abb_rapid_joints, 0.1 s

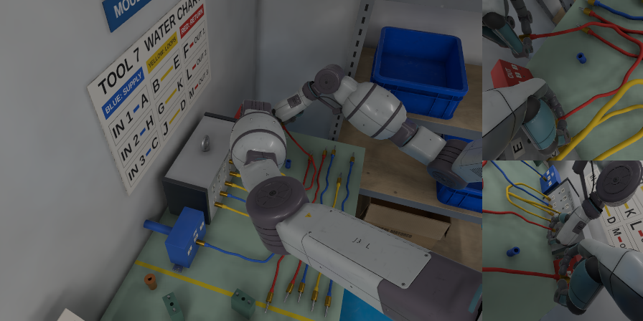R joints 20 32 5 95 50 -70 -66, 688 -444 113, 38 -26 -89, 56 83 0, 1, tips 27 42 134, 34 70 135, 9 56 79. L joints 73 -11 -89 45 61 -65 -25, 719 -247 40, 15 50 -85, -20 86 47, 0, tips 25 -41 134, 28 -67 135, 9 -54 80. Torso joints 569. Base. Camera 284 456 961, 37 -58 -73, -85 -53 0
T_ROB_R: MoveAbsJ [20.2,31.7,4.5,95.2,50.5,-70.0,-66.1], vmax, fine, tool0;
T_ROB_R: g_MoveTo 0.5;
T_ROB_R: Set_thumb [27.2,42.1,133.8];
T_ROB_R: Set_index [34.1,69.8,135.1];
T_ROB_R: Set_middle [8.7,56.2,78.7];
T_ROB_L: MoveAbsJ [72.9,-10.6,-88.9,44.9,60.9,-64.7,-24.7], vmax, fine, tool0;
T_ROB_L: g_MoveTo 0.0;
T_ROB_L: Set_thumb [25.2,-41.1,133.9];
T_ROB_L: Set_index [27.9,-67.2,134.7];
T_ROB_L: Set_middle [8.9,-54.3,79.7];
Set_torso [569.4];
Set_base [0.0,0.0,0.0];

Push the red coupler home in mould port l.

T_ROB_R: MoveAbsJ [20.3,31.6,4.4,94.9,50.4,-70.0,-66.2], vmax, fine, tool0;
T_ROB_R: Set_thumb [30.2,57.0,126.8];
T_ROB_R: Set_index [29.7,55.5,126.1];
T_ROB_R: Set_middle [8.8,55.7,79.3];
T_ROB_L: MoveAbsJ [73.0,-11.6,-88.1,41.0,61.6,-63.8,-27.8], vmax, fine, tool0;
T_ROB_L: g_MoveTo 0.2;
T_ROB_L: Set_thumb [25.7,-53.1,128.0];
T_ROB_L: Set_index [29.3,-58.6,130.2];
T_ROB_L: Set_middle [8.9,-56.3,78.7];
Set_base [0.1,0.1,0.0];
